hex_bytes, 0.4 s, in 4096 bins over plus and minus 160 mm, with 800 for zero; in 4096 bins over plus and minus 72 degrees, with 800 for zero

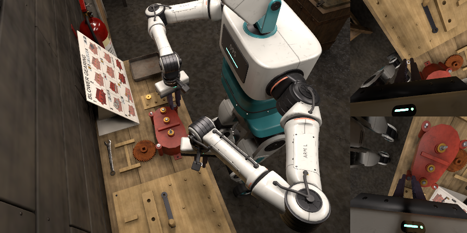R -67 907 625, 0 100 0, -87 0 -49, 21. L 30 875 338, 0 100 1, -100 0 8, 12. Base. Camera 1824, -6 85 53, 100 7 0

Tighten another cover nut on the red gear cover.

8037FD8027FF8002A9D5E800800800800800800FFF800800800
